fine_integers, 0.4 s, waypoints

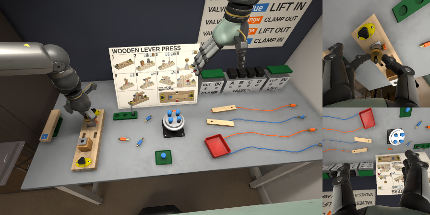R 535 -233 341, 0 0 -100, 0 100 0, 126, tips 0 -75 145, 23 74 147, 0 74 147, -23 74 147. L 553 281 92, 6 7 -100, -61 -79 -9, 24, tips 0 21 143, 23 -82 144, 0 -20 145, -23 -79 145. Base. Camera 130 -6 661, 61 -6 -79, -9 -100 0
53521,-23265,34085,-4,-31396,4,12610,0,-7531,14509,2303,7363,14674,0,7363,14674,-2303,7363,14674,55295,28053,9172,-28908,9938,-484,2373,0,2147,14336,2303,-8194,14385,0,-1996,14545,-2303,-7925,14490,0,0,0

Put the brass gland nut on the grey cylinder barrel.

53504,-23253,34101,-3,-31406,7,12610,0,-7528,14510,2303,7360,14675,0,7361,14675,-2303,7361,14675,55323,28012,9137,-28940,9898,-492,2579,0,2243,14333,2303,-8248,14355,0,-2096,14502,-2303,-7994,14448,6,-2,2
